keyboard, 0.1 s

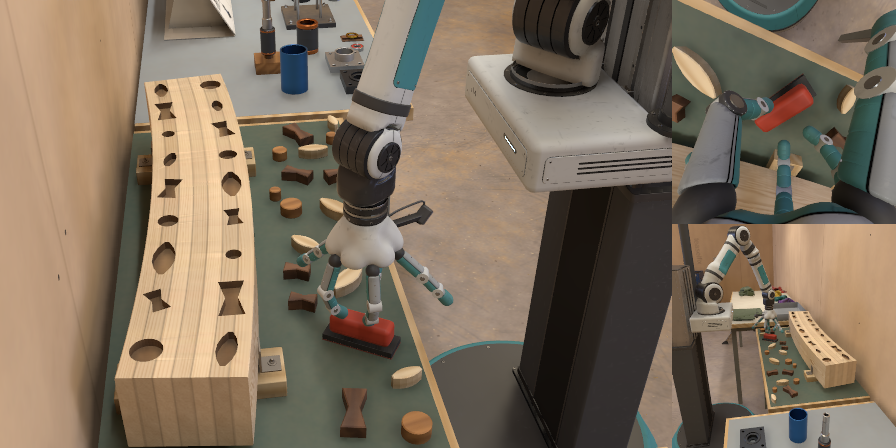R 40 749 916, 0 100 0, -40 0 -91, 51, tips 0 -34 147, 112 -37 129, 20 27 147, -20 27 147, -113 -36 129. Base. Camera 826, 0 56 83, 100 0 0

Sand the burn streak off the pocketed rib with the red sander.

> f5 x1
